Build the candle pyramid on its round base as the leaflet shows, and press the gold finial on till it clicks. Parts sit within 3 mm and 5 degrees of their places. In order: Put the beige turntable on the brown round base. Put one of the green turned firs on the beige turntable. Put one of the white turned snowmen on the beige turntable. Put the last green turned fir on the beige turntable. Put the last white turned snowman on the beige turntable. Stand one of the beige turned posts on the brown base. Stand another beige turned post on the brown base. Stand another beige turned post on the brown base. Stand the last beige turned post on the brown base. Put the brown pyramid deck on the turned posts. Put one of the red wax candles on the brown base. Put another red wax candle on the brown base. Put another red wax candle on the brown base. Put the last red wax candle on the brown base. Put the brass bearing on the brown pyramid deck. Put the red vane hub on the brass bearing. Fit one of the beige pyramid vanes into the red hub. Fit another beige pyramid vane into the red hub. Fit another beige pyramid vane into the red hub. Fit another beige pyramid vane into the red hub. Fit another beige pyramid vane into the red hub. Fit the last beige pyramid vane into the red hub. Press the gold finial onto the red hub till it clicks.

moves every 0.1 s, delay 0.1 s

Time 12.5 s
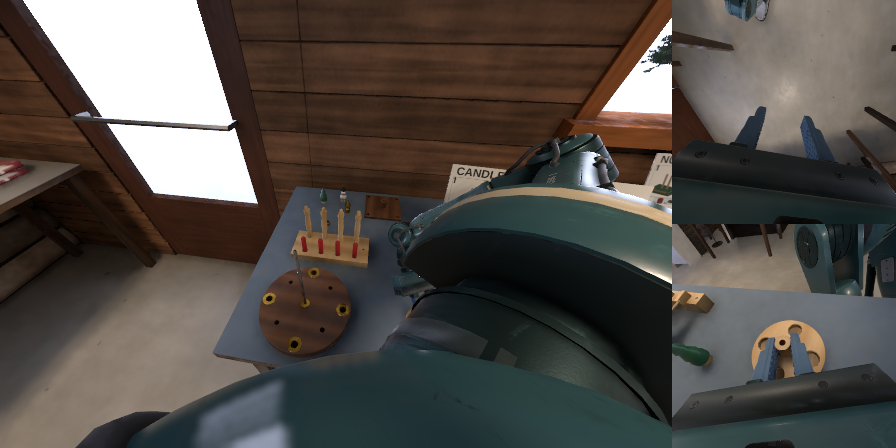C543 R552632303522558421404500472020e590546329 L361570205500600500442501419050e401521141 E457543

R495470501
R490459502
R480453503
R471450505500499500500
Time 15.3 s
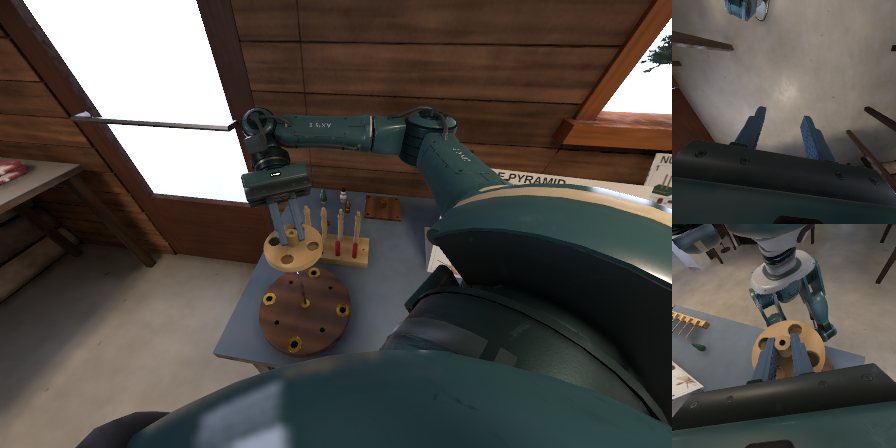C543 R481573315530558424407500464020e539544350 L361571205500600500442501419050e401521141 E457543

R501504500
R500504500
R500505500
R500510500
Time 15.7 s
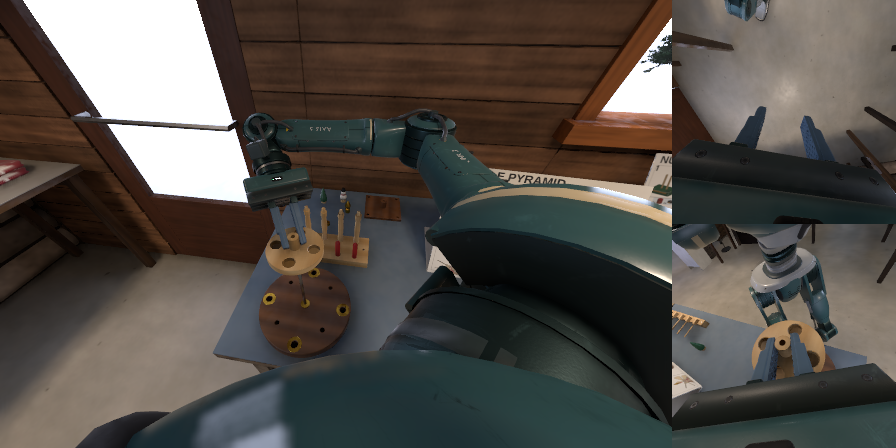C543 R481575315530558424407500464020e540545350 L361571205500600500442501419050e401521141 E457543

R500516500
R500523500
R500527500
R500529500e500509499
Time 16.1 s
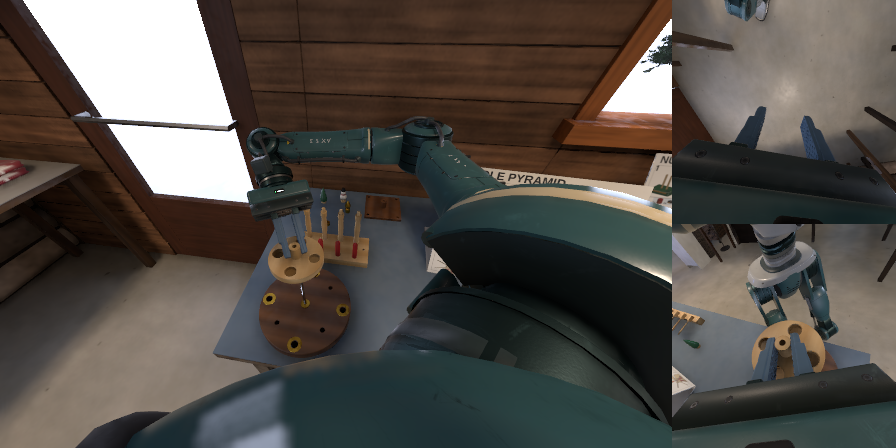C543 R481584315530558424407500464020e539549350 L361571205500600500442501419050e401521141 E457543

R501529500e499509499
R501529501e498509499
R500529501
R500528500
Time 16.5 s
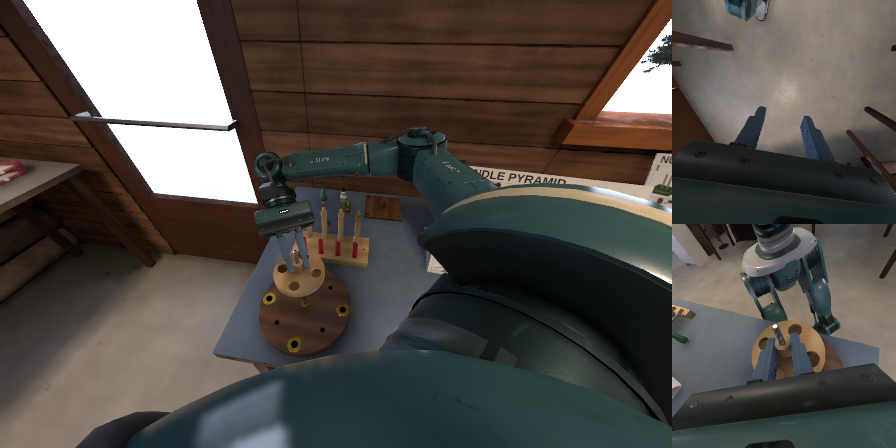C543 R481596315529558424407500464020e538552350 L361571205500600500442501419050e401521141 E457543

R500528500
R500528500
R500529500
R500528500
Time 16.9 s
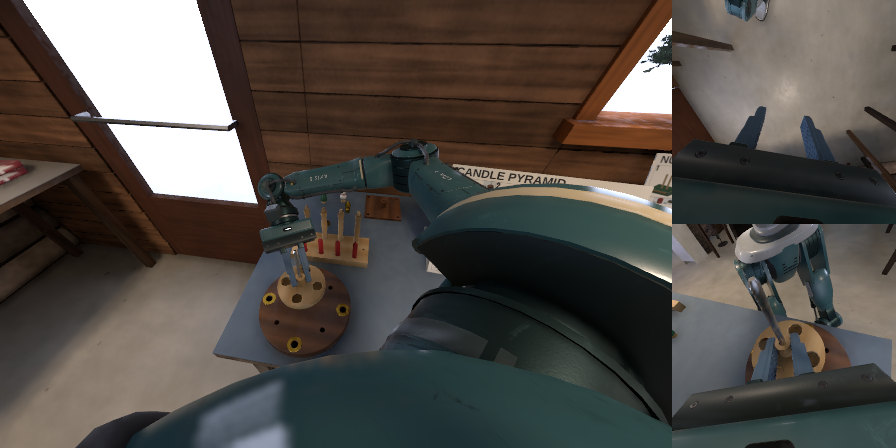C543 R480608315529558424407500464020e537558349 L361570205500600500442501419050e401521141 E457543

R500527500
R500525501
R500521501
R500517501
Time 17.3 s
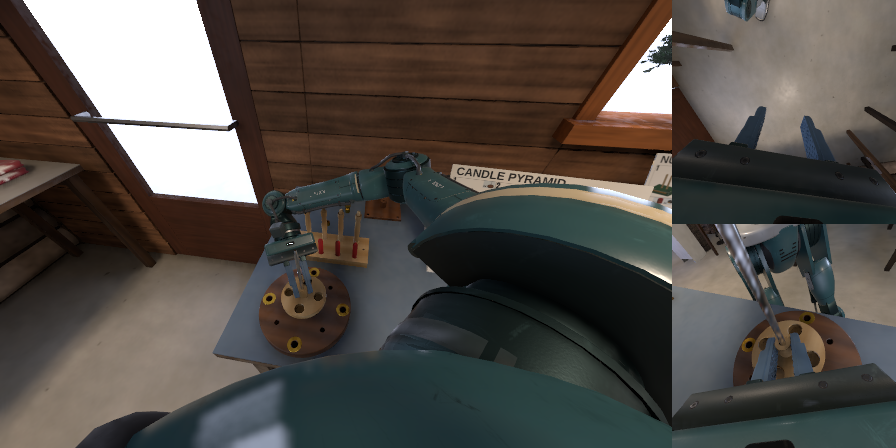C543 R480619315529558424407500464020e534563347 L361571205500600500442501419050e401521141 E457543

R500514500e496503499
R500511501500500500500e496502499
R500508501e497502499
R500505501
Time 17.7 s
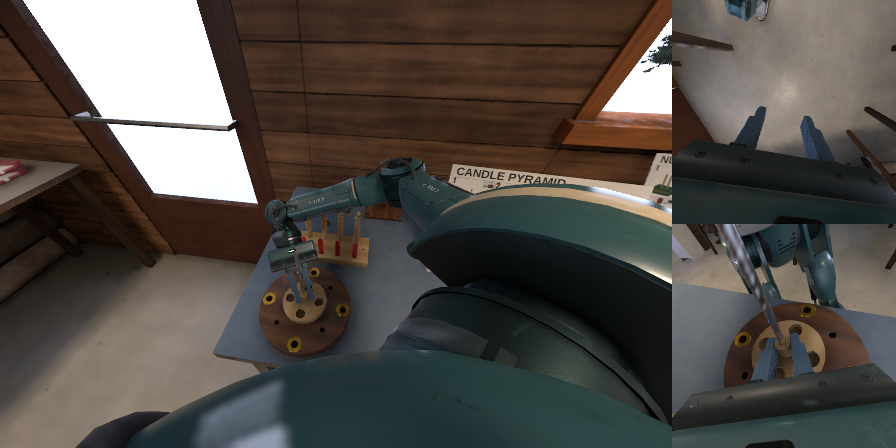C543 R480624315530557424407500464020e533564347 L361571205500600500442501419050e401521141 E457543

hold
hold
R500501501500500500517
hold
R500500500
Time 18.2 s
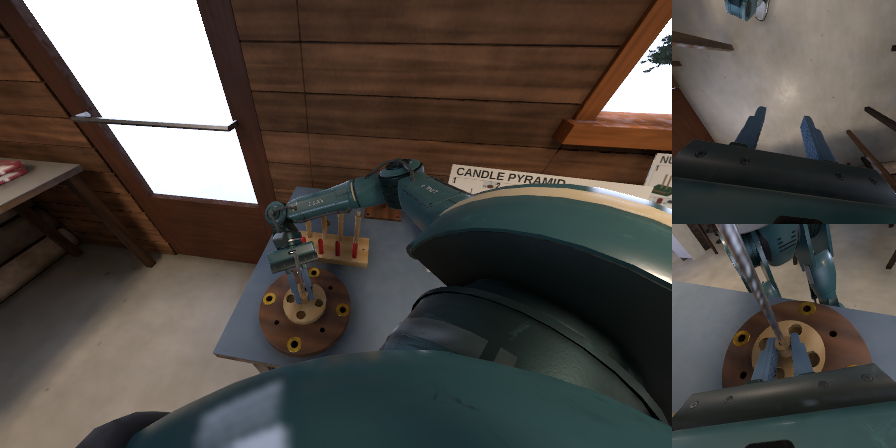C543 R480625315529558424407500464026e533565347 L361571205500600500442501419050e401521141 E457543

hold
hold
hold
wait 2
R497494508
